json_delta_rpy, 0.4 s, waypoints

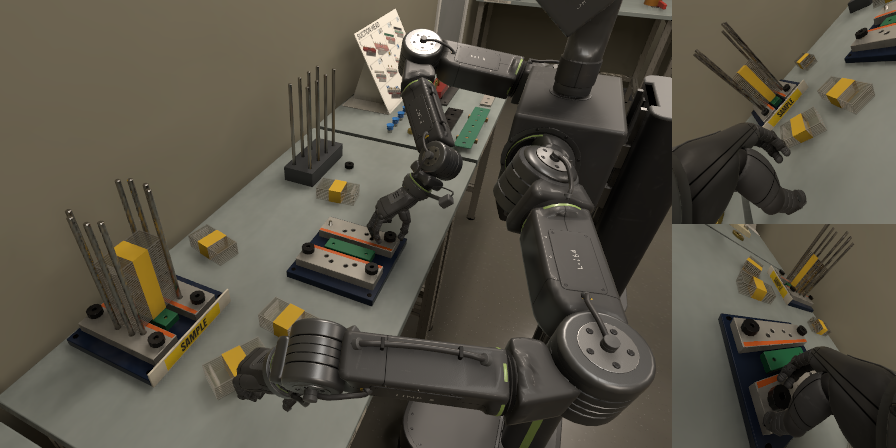R 321 120 55, -1 -1 -100, 84 55 -1, 38, tips 13 14 104, 20 64 105, 6 64 106, -8 34 55, -18 33 50. L 338 586 101, 0 0 -100, -98 20 0, 43, tips 13 -11 104, 20 -67 105, 5 -67 105, -8 -34 55, -18 -32 50. Base. Camera 103 882 691, 33 -72 -61, -91 -42 1

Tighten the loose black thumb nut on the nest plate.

{"right": {"position": {"x": -0.5, "y": -1.2, "z": 0.2}, "rotation": {"roll": 0.2, "pitch": 0.1, "yaw": 46.0}, "thumb": {"thumb_x": -0.1, "thumb_y": 0.1, "thumb_z": 0.0}, "index": {"index_x": 0.0, "index_y": -0.1, "index_z": -0.1}, "middle": {"middle_x": 0.0, "middle_y": -0.3, "middle_z": -0.5}, "ring": {"ring_x": -0.1, "ring_y": 0.3, "ring_z": -0.8}, "little": {"little_x": 0.1, "little_y": 0.2, "little_z": 0.1}}, "left": {"position": {"x": -0.3, "y": 0.3, "z": 0.2}, "thumb": {"thumb_x": -0.1, "thumb_y": -0.1, "thumb_z": 0.0}, "index": {"index_x": 0.0, "index_y": 0.2, "index_z": 0.0}, "middle": {"middle_x": -0.5, "middle_y": 0.1, "middle_z": 0.0}, "ring": {"ring_x": -0.1, "ring_y": 0.6, "ring_z": -0.7}, "little": {"little_x": 0.1, "little_y": 0.0, "little_z": 0.1}}, "base": {"forward": 0.1, "left": 0.0, "turn_left": 0.0}}
